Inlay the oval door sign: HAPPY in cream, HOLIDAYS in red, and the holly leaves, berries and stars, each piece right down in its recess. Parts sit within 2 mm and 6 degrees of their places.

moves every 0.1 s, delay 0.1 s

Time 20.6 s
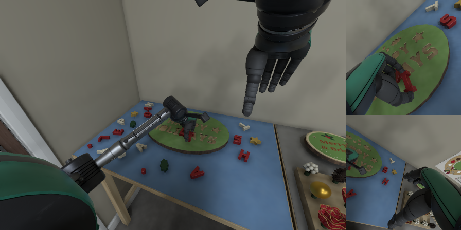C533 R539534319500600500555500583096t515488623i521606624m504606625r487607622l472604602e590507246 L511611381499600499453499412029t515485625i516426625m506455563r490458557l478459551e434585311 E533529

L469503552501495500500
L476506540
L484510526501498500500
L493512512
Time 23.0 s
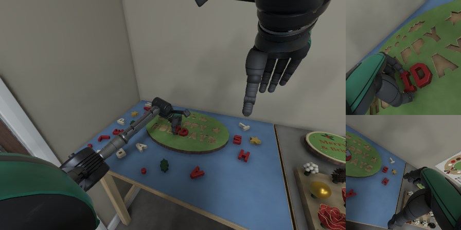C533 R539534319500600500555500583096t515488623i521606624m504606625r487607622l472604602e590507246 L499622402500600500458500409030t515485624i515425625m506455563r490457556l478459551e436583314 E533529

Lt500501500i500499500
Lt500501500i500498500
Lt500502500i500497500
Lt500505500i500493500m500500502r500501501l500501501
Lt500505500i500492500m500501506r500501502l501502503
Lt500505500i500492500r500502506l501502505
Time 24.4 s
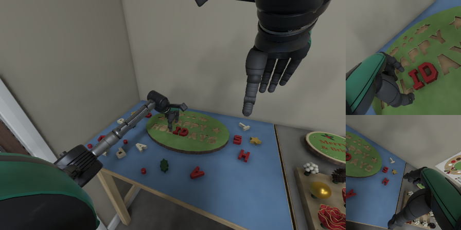C533 R539534319500600500555500583096t515488623i521606624m504606625r487607622l472604602e590507246 L493613400498600501460501408036t515488624i515418625m506456574r490460566l479461559e432581314 E533529

L438497480501493506500
L436497480502493506500
L437497479501493505500
L438497479501493505500
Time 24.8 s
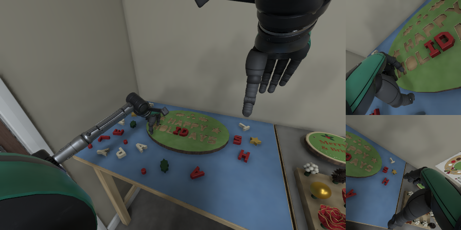C533 R539534319500600500555500583096t515488623i521606624m504606625r487607622l472604602e590507246 L469611392491599504468501405037t515489624i515417625m506456574r490460566l479461559e412576306 E533529

L439497479501493506500e462481469
L439498480501493506500e472496464
L437498480500493506500e481509461
L436498480500492507500
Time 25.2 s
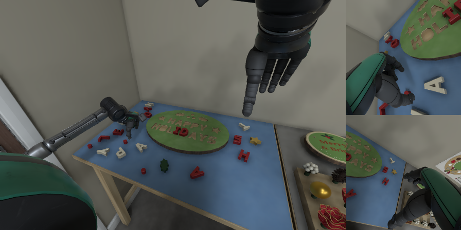C533 R539534319500600500555500583096t515488623i521606624m504606625r487607622l472604602e590507246 L444610384484599505478501403037t515489624i515417625m506456574r490460566l479461559e396569293 E533529

L435497480500492507500
L435495480500492507500
L435494479500492506500
L436494480500492506500
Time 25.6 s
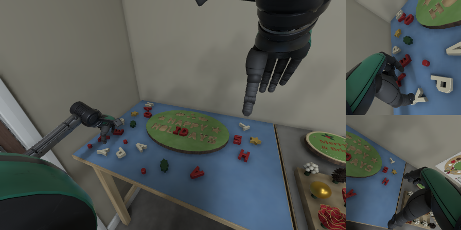C533 R539534319500600500555500583096t515488623i521606624m504606625r487607622l472604602e590507246 L419608376475597504488500401037t515489624i515417625m506456574r490460566l479461559e392575277 E533529

L438495480499493507500e496502471
L443495482499493506500e496499475
L456496486500495505500
L470498490500496503500
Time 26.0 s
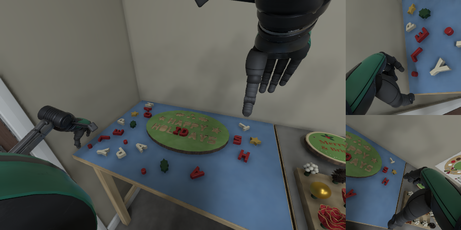C533 R539534319500600500555500583096t515488623i521606624m504606625r487607622l472604602e590507246 L395606369468595501497500400037t515489624i515417625m506456574r490460566l479461559e391577265 E533529

L485499495
hold
hold
hold
hold
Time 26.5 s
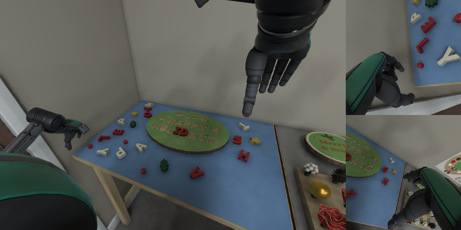C533 R539534319500600500555500583096t515488623i521606624m504606625r487607622l472604602e590507246 L389605367466594500499500400037t515489624i515417625m506456574r490460566l479461559e390577262 E533529

B505501497
B515503491
B525505485
B532507480
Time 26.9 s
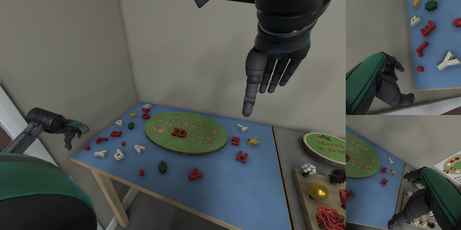C533 R539533319500600501555499583096t515488623i521606624m504606625r487607622l472604602e591507247 L390605368466594501499500400037t515489624i515417625m506456574r490460566l479461559e391577262 E533529

L502501504499500501500 B537508477
B539508476
B535507479
B528506483
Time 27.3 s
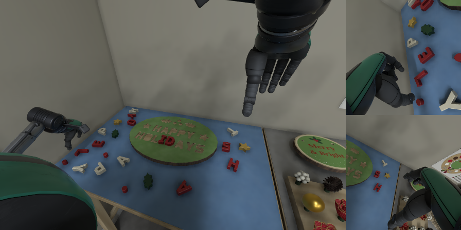C533 R539534319500600500555500583096t515488623i521606624m504606625r487607622l472604602e589507245 L389605367465594500499499400037t515489624i515417625m506456574r490460566l479461559e389577259 E533529

B519504488
L499499497 B510502494
hold
hold
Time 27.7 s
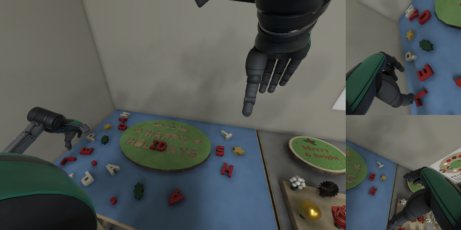C533 R539534319500600500555501583096t515488623i521606624m504606625r487607622l472604602e590507245 L389605367465594499499499400037t515489624i515417625m506456574r490460566l479461559e390577261 E533529

hold
hold
hold
hold
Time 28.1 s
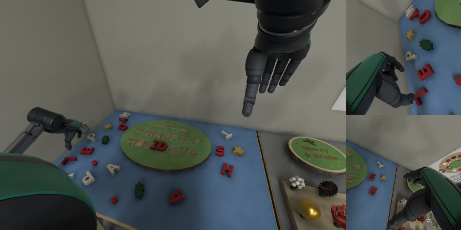C533 R539534319500600500555500583096t515488623i521606624m504606625r487607622l472604602e590507246 L390605367465594500499500400037t515489624i515417625m506456574r490460566l479461559e390577262 E533529

hold
hold
L484511495t500494500i500506500
L469524491t500489500i500511500
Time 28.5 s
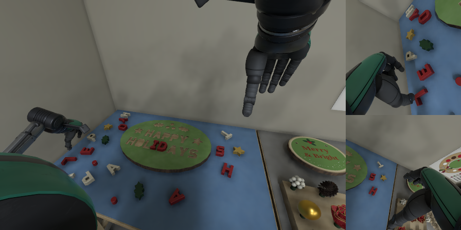C533 R539534319500600500555500583096t515488623i521606624m504606625r487607622l472604602e590507246 L389605367465594500499500400037t515489624i515417625m506456574r490460566l479461559e391577262 E533529

L461530488500499500500t500488500i500512500
L464527489t500490500i500510500
L477522493t500498500i500505500
L491517497t500498500i500504500
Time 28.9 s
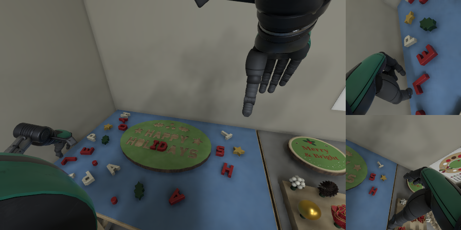C533 R539534319500600500555500583096t515488623i521606624m504606625r487607622l472604602e590507246 L375617363466594499500499400018t515476624i515431625m506456574r490460566l479461559e392579256 E533529

L500509500t500501500i500501500
Lt500495499i500506499m500500499r500500499
Lt500498500i500501500m500500501r500500501
Lt500497499i500503499m500500501r500499500
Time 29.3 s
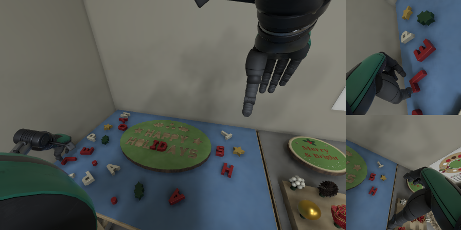C533 R539534319500600500555500583096t515488623i521606624m504606625r487607622l472604602e590507246 L374620362465594500500499400014t515474624i515435625m506456573r490460565l479461559e392580255 E533529

Lt501492498i501508498m500500498r500499498l500500498
L504501500t500500501i500499500m499500500r499500500l500500501
L510505501500501500500i499496501m500500501r500500501l500500501
L512509501t499504501
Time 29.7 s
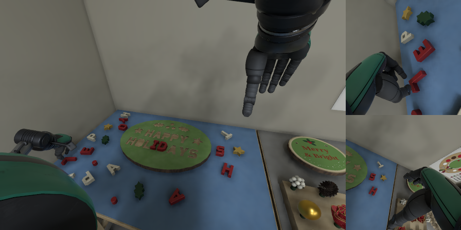C533 R539534319500600500555500583096t515488623i521606624m504606625r487607622l472604602e590507246 L375620362465594500500500400009t515471624i516437624m506456573r490460565l478461559e393580255 E533529

L507511500
L502510500
L500509500
L500506500
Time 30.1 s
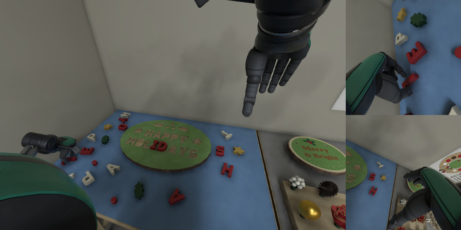C533 R539534319500600500555500583096t515488623i521606624m504606625r487607622l472604602e590507246 L378624363465594500499499400014t515473624i515434625m506456575r490459566l478461560e394582255 E533529

hold
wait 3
Lt500497500i500503500
Lt500495500i500505500
hold
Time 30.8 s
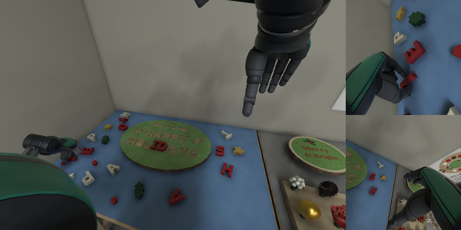C533 R539534319500600500555500583096t515488623i521606624m504606625r487607622l472604602e590507246 L378626363465594500499500400013t515473624i515434625m506456575r490459566l478461560e394582255 E533529

Lt500496500i500505500
Lt500496500i501505500
Li501505500
Lt500496500i501505500
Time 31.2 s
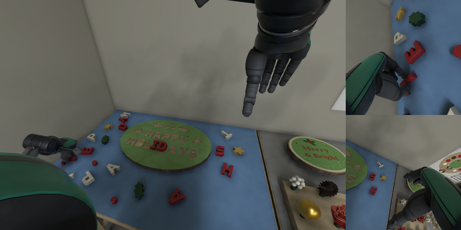C533 R539534319500600500555500583096t515488623i521606624m504606625r487607622l472604602e590507246 L378626363465594500499500400004t515467624i516440626m506456575r490459566l478461560e394582255 E533529

Lt500496500i500505500
Lt500497499i500504498m500500499r500500499
Lt501492497i501509496m500500497r500500497l501500498
L500498500t501487495i502512494
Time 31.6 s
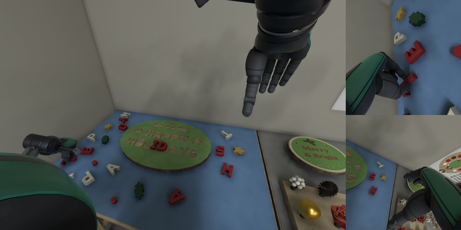C533 R539534319500600500555500583096t515488623i521606624m504606625r487607622l472604602e590507246 L378626363465594500499500400001t515466625i516443626m506456575r490459566l478461560e394582255 E533529

L500489500i502511496m500500497r500500497l501499497
L502479500500499500500i502511496m500500497r500500497l501500497
L509472502500496500500m500500497e495493506
L520471504500491500500t502489497i502512496m500500497r500500497l500500498
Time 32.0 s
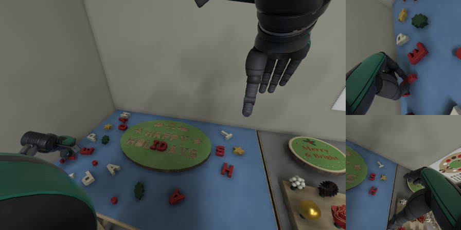C533 R539534319500600500555500583096t515488623i521606624m504606625r487607622l472604602e590507246 L378622363465594500500500400000t515464624i516444625m506456571r490459562l479460556e393581255 E533529

L538477509499484500500
L553485513499477500500m500500497r500500497l500500498
L561490516500473500500
L563494516500472500500m500500497r500499498l500499498
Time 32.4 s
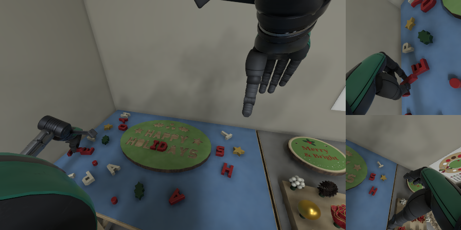C533 R539534319500600500555500583096t515488623i521606624m504606625r487607622l472604602e590507247 L392613366467594492520499402000t515465624i516444625m506456568r491460559l479460554e394581264 E533529

L563495516500472500500
L560496515500473500500t502488496m500500497r499499498l500499498e522490564
L553497513500476500500e525489557
L546500510499479500500e528492547
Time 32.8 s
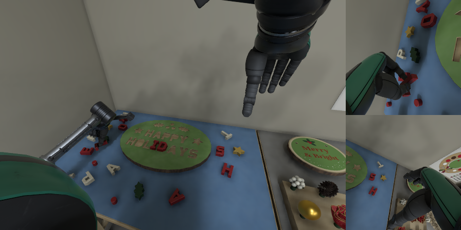C533 R539534319500600500555500583096t515488623i521606624m504606625r487607622l472604602e590507246 L417611371471594481555500417000t515465624i516444625m507456565r490459557l479459552e400579288 E533529

L543502510500482499500m500499499r500498499l500499499e525485543
L538502509500485499500e516469540
L531501507500487499500e510459536
L527501506500487499500e512461531
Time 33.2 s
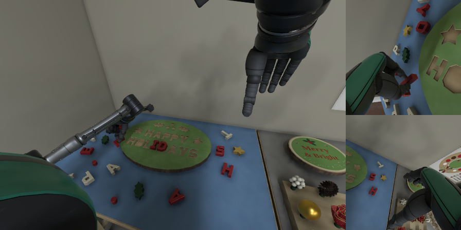C533 R539534319500600500555500583096t515488623i521606624m504606625r487607622l472604602e590507246 L434611375476594474575501434000t515465624i516444625m507455563r490457556l478458551e409572306 E533529

L526502505500488499500e518468528
L529503506500487499500e525472527
L533502507500486499500e531474526
L536502508500484499500e538479525
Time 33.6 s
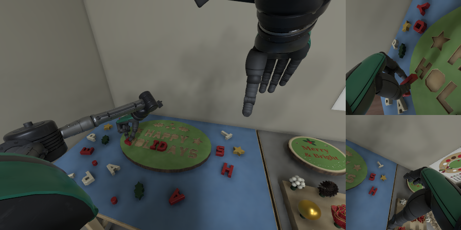C533 R539534319500600500555500583096t515488623i521606624m504606625r487607622l472604602e590507246 L445612377481594471586501449000t515465624i516444625m507455563r490457556l478458550e416559318 E533529

L533502508500486499500e538487520
L527505507500488500500e533495513
L517508504500493500500e523500507
L508512501e512501503
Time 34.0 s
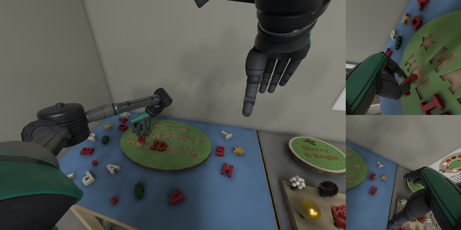C533 R539534319500600500555500583096t515488623i521606624m504606625r487607622l472604602e590507246 L458613381488594468594501467000t515465624i516444625m507455563r490457556l478458550e431553326 E533529

L501510500
hold
hold
hold
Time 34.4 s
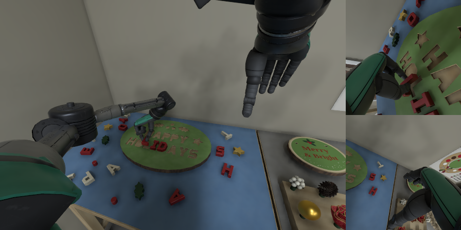C533 R539534319500600500555500583096t515488623i521606624m504606625r487607622l472604602e590507246 L460617381488594467595501469000t515465624i516444625m507455563r490457556l478458550e434553327 E533529

hold
L500500499500499500500
L500503498499497499500
L501506497498496499500
L501508498498497499500
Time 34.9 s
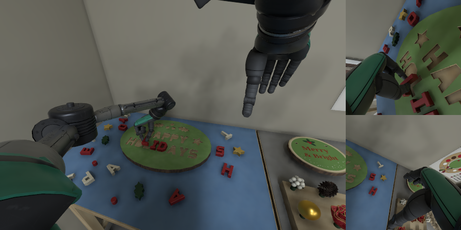C533 R539534319500600500555500583096t515488623i521606624m504606625r487607622l472604602e590507246 L460618381489594467596501471000t515465624i516444625m507455563r490457556l478458550e434554327 E533529

L501507500
L499507500
L499507500
hold
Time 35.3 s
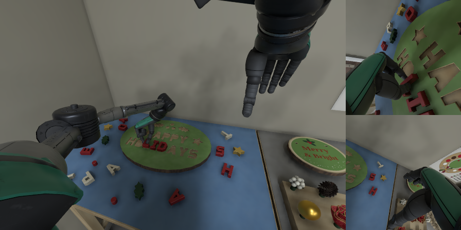C533 R539534319500600500555500583096t515488623i521606624m504606625r487607622l472604602e590507246 L461621380491593465596499473000t515465624i516444625m507455563r490457556l478458550e436555327 E533529

hold
hold
Lt501491497i501509497
Lt500497499i500503499
Lt500501500i500499500
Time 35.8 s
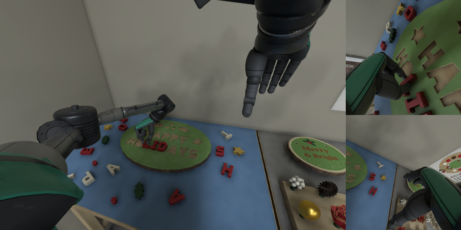C533 R539534319500600500555500583096t515488623i521606624m504606625r487607622l472604602e590507246 L460622380491593465596499473000t515465624i516444625m507455563r490457556l478458550e436556327 E533529

Lt500501500i500498500
Lt500501500i500498500
Lt501502500i500497500
Lt500503500i499496500
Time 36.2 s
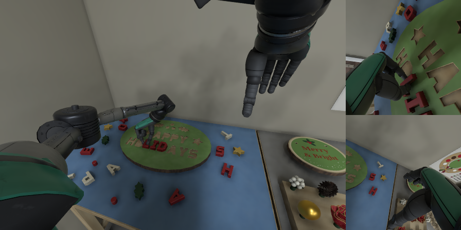C533 R539534319500600500555500583096t515488623i521606624m504606625r487607622l472604602e590507246 L460622380491593465596499473003t515467624i516443625m507455563r490457556l478458550e436556327 E533529

Li499495501
Lt500501500i499495501
Lm500500501r500501501l500500501
L500498499t500499500
